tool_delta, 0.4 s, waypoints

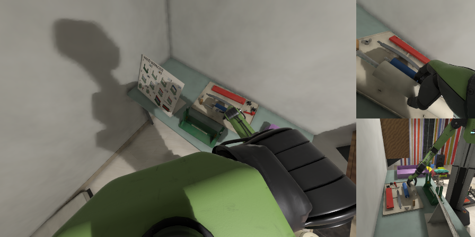R 348 773 401, 0 100 0, 57 0 82, 37, tips 16 21 124, 24 73 126, 7 73 126, -10 42 56. Base. Camera 847, 0 90 44, 100 0 0

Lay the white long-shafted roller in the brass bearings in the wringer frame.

R500500455500500500485t503536488i498481495m499481494r499501499 B500500500
